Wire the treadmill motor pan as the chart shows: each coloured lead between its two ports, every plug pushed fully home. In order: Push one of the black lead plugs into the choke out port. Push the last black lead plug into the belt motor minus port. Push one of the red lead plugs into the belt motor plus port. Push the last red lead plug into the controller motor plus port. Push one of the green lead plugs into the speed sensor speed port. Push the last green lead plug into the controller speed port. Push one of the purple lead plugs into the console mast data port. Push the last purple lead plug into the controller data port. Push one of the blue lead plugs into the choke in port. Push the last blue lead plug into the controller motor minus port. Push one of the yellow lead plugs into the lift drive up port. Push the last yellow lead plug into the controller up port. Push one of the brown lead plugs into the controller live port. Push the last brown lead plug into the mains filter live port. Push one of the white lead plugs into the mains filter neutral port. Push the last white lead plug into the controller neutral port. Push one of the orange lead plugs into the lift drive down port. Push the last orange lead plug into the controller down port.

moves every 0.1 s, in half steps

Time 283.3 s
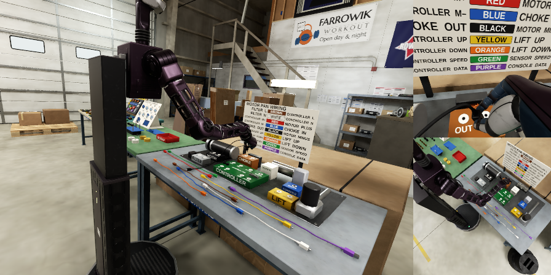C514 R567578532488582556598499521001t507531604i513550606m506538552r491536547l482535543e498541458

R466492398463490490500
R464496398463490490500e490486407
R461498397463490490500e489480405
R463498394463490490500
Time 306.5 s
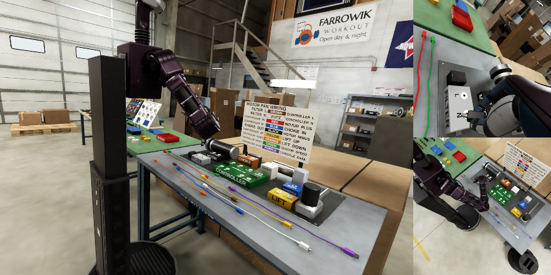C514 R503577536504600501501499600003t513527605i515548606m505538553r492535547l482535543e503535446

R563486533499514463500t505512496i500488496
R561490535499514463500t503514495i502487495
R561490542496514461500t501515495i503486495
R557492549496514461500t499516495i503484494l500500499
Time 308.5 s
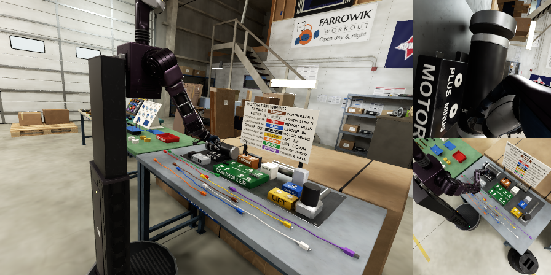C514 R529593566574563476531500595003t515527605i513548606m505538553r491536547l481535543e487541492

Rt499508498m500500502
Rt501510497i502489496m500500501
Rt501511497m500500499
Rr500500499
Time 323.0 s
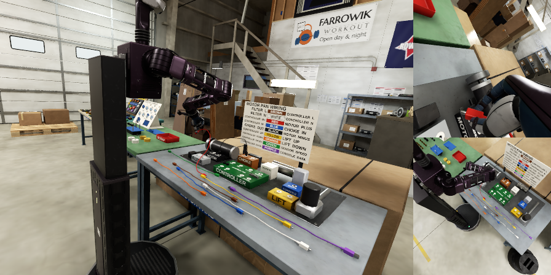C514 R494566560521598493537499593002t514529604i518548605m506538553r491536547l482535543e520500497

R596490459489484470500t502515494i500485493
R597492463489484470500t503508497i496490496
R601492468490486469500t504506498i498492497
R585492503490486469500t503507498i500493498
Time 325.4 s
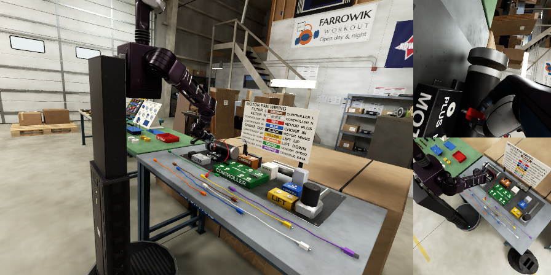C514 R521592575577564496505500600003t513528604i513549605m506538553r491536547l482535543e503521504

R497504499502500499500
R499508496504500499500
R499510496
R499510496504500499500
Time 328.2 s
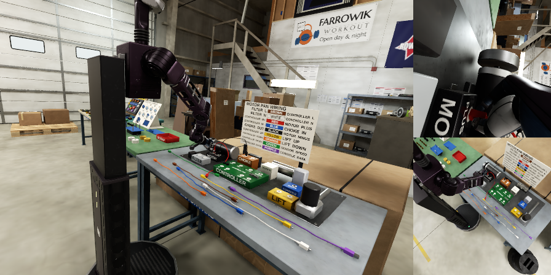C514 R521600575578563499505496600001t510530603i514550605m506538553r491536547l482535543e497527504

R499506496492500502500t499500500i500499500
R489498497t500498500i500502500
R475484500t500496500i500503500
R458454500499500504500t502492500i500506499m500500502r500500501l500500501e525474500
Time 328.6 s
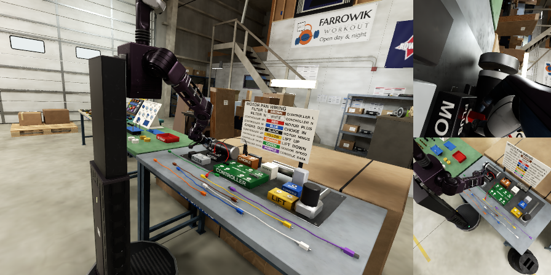C514 R518598574577564497505499600006t510528603i513553606m506538553r491536547l482535543e498526504

R448424502500500508500t502492501i500506499m500501503r501497503l501498502e542458500
R456402501500498519500m500499504r500498505l500498504e560442490
R470390499501494529500i499502500m500500505r500499503l500499503e571432478
R485382486501494535500m500500505r500500502l500500502e578422461
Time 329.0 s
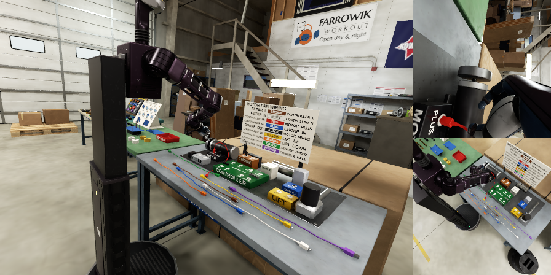C514 R510579574566575499502499600015t512521604i513559605m506538558r491534551l482533546e509515501

R492392467501494535500m500500504r500501503l500501503e574424448
R496418434499494536500t501500500
R500448406499494538500r500501503
R504476386499494538500m500500501r500500502
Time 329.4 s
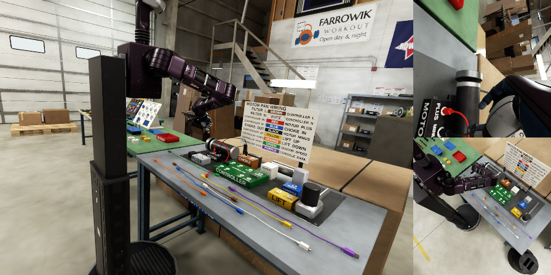C514 R509565560545589502498499600015t513520604i512559605m506537561r492535554l482534549e523503486

R507494381499494536500l501499501
R510504384497494537500r500499501e527470372
R510508384497494539500m500499501e516462371
R510508384497494539500
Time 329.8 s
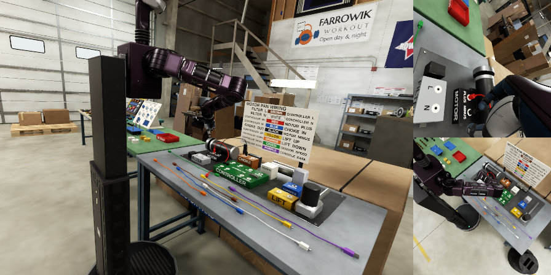C514 R510566537522598503494499600015t513520604i512559605m506537562r492534556l482533550e529497460

R507510381495494537500
R505508381495494537500
R504506386495494537500
R502504407497496530500e485454433
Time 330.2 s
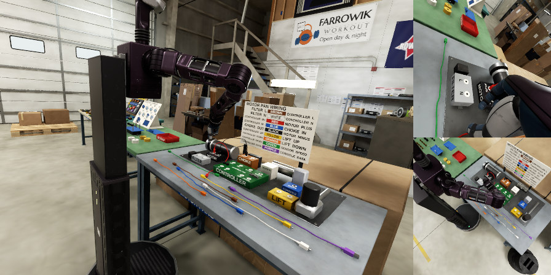C514 R511568513497600500489500599015t513520604i512559605m506536562r492534556l482533550e527488438

R502506432499498523500e491462465
R502506447498496520500e497462484
R505506448497498516500e494472481
R506514439495498518500e477510453
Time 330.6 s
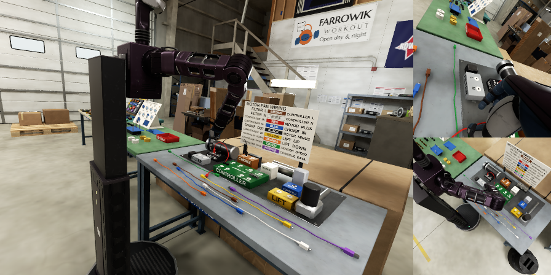C514 R511569501484599499488499599015t513520604i512559605m506536562r492534556l482533550e526481432

R504522425495496525500e461540428
R504528413497494530500e461540437
R507540408496494533500e470536457
R507550408494494535500e485536486
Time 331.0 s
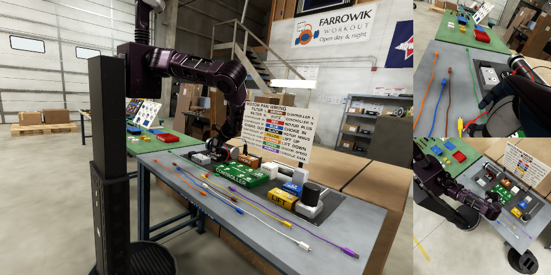C514 R512576483464593495485500599015t513520604i512559605m506536562r492534556l482533550e519488420

R507562410494494535500
R509564414494494533500
R506556427494494529500e495556518
R501542443496496522500e492552513
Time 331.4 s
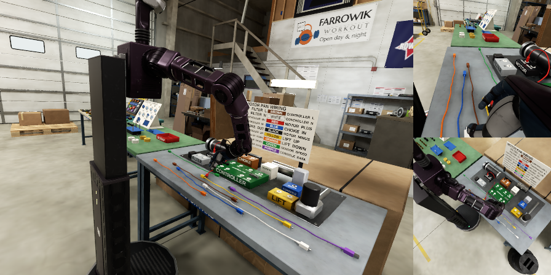C514 R513588466444582490481499598015t513520604i512559605m506536562r492534556l482533550e518497423

R496524468497498511500e494532506
R497508490
hold
hold
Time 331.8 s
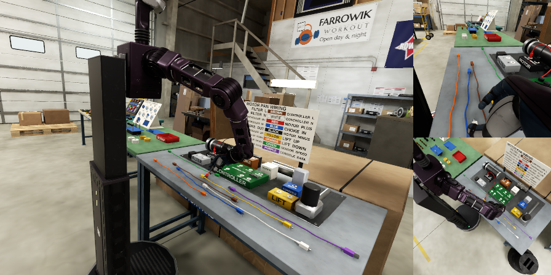C514 R512590463441580489480499598015t513520604i512559605m506536562r492534556l482533550e517501423

hold
hold
B500500503
B499497510
B497493520
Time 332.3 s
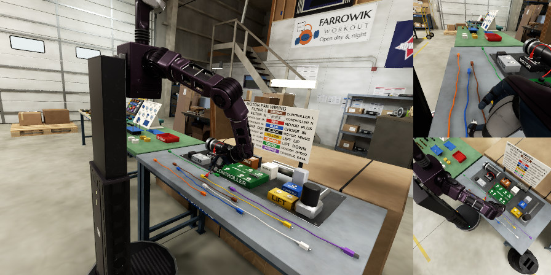C514 R513590464442580488479499598015t513520604i512559605m506536562r492534556l482533550e518501424

B495490531
B493487540
B492484548
B491481556
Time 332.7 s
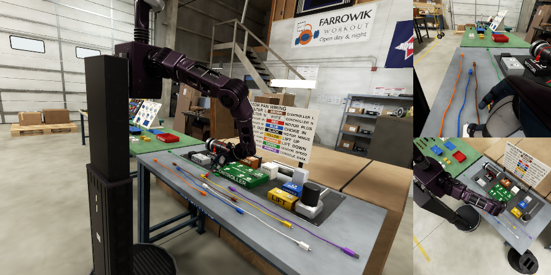C514 R516590469443580482469499595015t513520604i512559605m506536562r492534556l482533550e525501430

B490479563
B490477569
B489475574
B488473579
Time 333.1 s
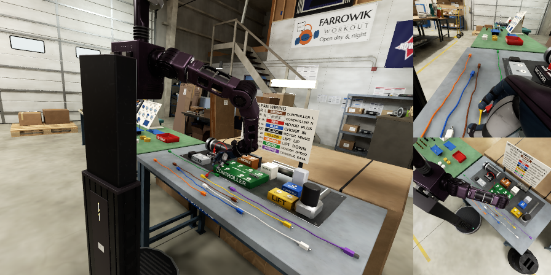C514 R519590479448580471451499587015t513520604i512559605m506536562r492534556l482533550e536501443

B488472583
B488472584
B488472584
B488472583
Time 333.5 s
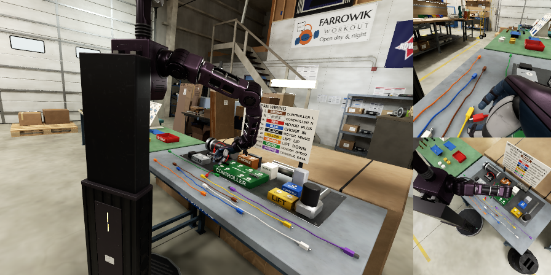C514 R521590493457580459431499572015t513520604i512559605m506536562r492534556l482533550e546501461

B488473580
B488474578
B489476574
B490477568
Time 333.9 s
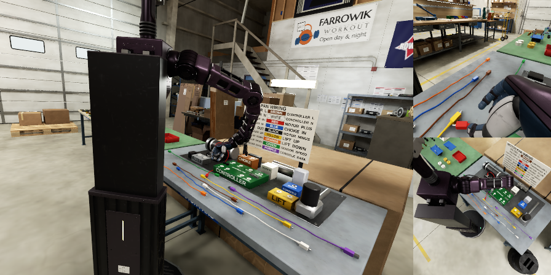C514 R520590505467580451416499555015t513520604i512559605m506536562r492534556l482533550e551501480

B490479563
B491482555
B493485546
B494487538
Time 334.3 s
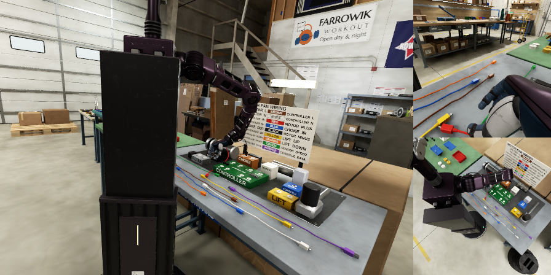C514 R517590514476580446408499540015t513520604i512559605m506536562r492534556l482533550e552501495

B495491529
B497494518
B499497509
hold
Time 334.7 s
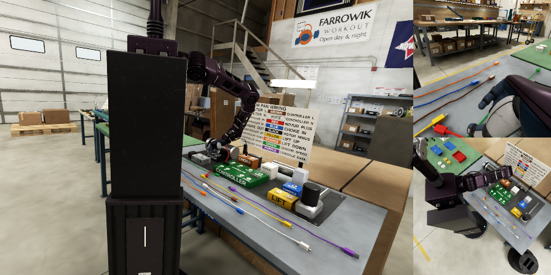C514 R515590517479580444406499534015t513520604i512559605m506536562r492534556l482533550e552501500

hold
hold
hold
R490522474498496501500t500502500i501498500
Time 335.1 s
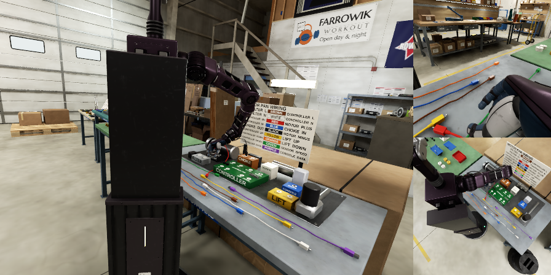C514 R515590517479580444406499534015t513520604i512559605m506536562r492534556l482533550e552501500

R482546449496494501500t501510498i502490498m499500499r500500498l500500499e491536486
R479564431494490502500t500505499i501495499m499500500r500500499l500499500e488554474
R479570427496490501500t501512497i501488497m500500498r500500498l500500498e485562471
R480566437496492501500t499495501i499504501m500500501r500500501l500500501e480558477
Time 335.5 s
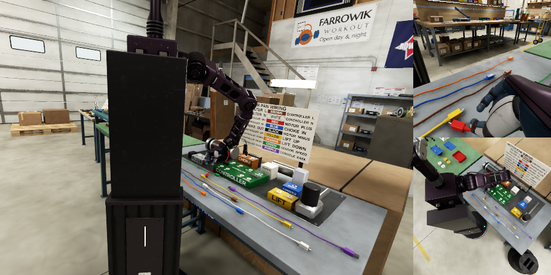C514 R512601505481578441404499529004t513528603i514551604m505536561r492534554l482532549e549511496

R486556454e479548481
R490542474499498498500t499492502e481538487
R494530487499498498500e484528490
R496516495
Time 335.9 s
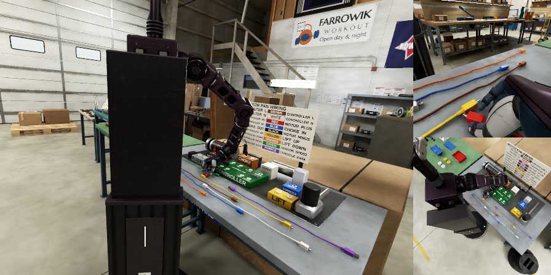C514 R510611498483577439404499527012t512522604i513556605m505536562r492534555l482533550e546519493

hold
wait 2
R498500501t500505500i500496500
R498502501
Rt500505500
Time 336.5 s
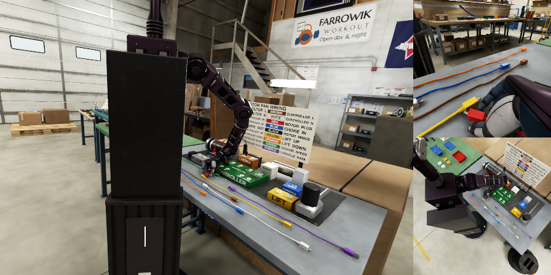C514 R510611498483577439404500526008t514524605i513553605m505536562r492534555l482533550e545520493

Rt499505500i500496500
Rt499505500i500496500
Ri500496500
Rt499502500i500499500
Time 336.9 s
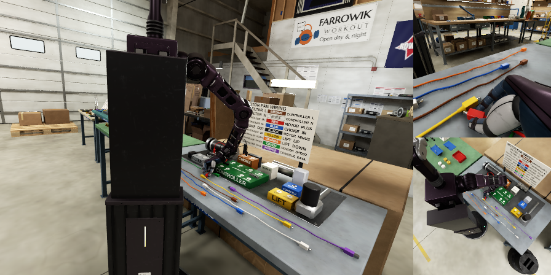C514 R510611498483577439404500526004t514528605i513551606m505536562r492534555l482533550e545520493

Rt499507498i501494498m500500499r500500499l500500499
Rt500512496i502489496m500500497r500500497l500500498
Rt500515494i502486494l501500498
Ri502487495m500500497l501500498
